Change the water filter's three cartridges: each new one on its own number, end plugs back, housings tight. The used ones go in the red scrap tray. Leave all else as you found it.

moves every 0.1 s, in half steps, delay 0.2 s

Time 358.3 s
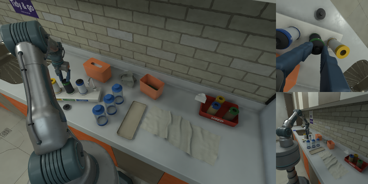C549 R371681435481598500402481503028e411562362

R501486496
R501476496
R500460492
R499452484
R500464453
R501486420
R499508398
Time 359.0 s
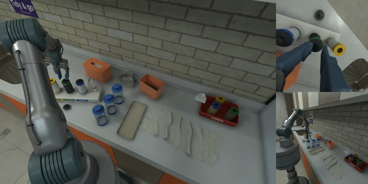C549 R370675434481598501402481504028e412558359

R498522395
R496552413
R493578437
R496596460
R498596473
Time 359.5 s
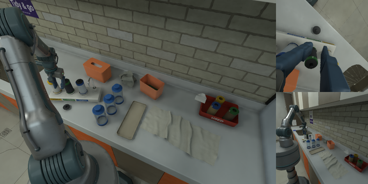C549 R370678413481598501402481503028e411548350

R498588481
R497578485500500500503
R496566491502500500503
R497558493502500500503
R501552494502500500503
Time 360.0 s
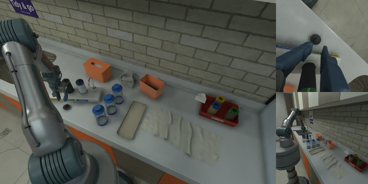C549 R369702406481598500402481504028e405560357

R503548495500500500503
R501538496500500500494
R501528496
R501514496
hold
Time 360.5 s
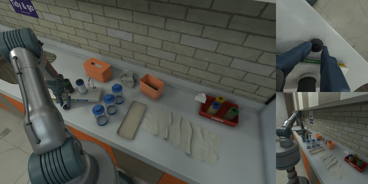C549 R368715406481598500402481503025e402569363

hold
hold
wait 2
R505502495
R509508494500500500503
R511508494500500500503
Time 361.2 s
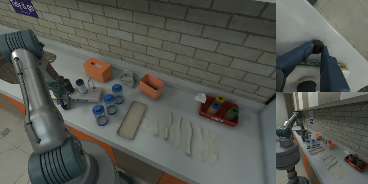C549 R368717406481598500402481503026e402571363

R509504496500500500503
R505500497502500500496
hold
hold
R500498498500500500495
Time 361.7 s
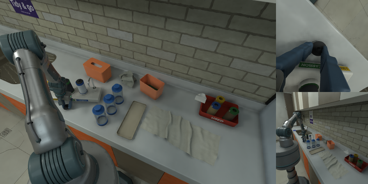C549 R370719405481598501402481503024e402572364

hold
hold
R501498496500500500497
hold
R501498496500500500497
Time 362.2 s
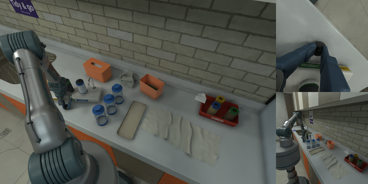C549 R370719405481598501402481503016e402572364

hold
R500498498500500500495
R500498498500500500504
hold
hold
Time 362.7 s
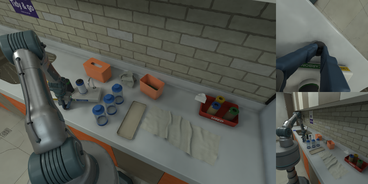C549 R370719405481598501402481503015e402572364

R501498496500500500490
hold
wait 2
R500490498
R498478498
R498460498
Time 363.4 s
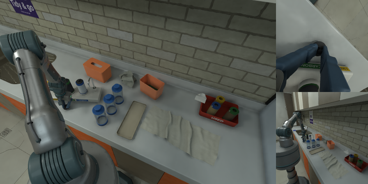C549 R370719405481598500402481503014e402572364

R501446496
R500432498
R500426500
R494422501
R485422503
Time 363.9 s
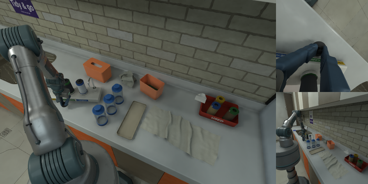C549 R370710405481598501402481503014e404564360

R471422504
R458424505
R443424506
R432424510
R426424511
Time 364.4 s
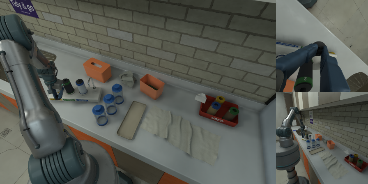C549 R365691406481598501402481503014e405554352

R429426517
R446440542
R467460571
R487482591
R498494596
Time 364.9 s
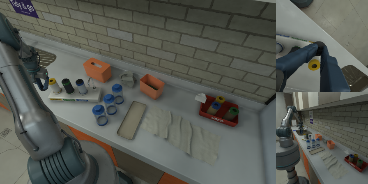C549 R348673412482598501402482503014e401552348

R505504583
R505510564
R502524537
R501532515
R500532502
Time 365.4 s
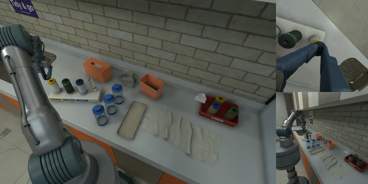C549 R347672434481598500402481503014e400565359

R500522498
R500512498
hold
hold
hold
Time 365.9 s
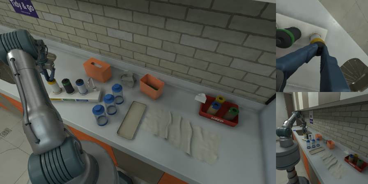C549 R346679436481598500402481503014e399570362

R503498497
hold
R501502496
R501502496
R501504496
R501504496
R501504496
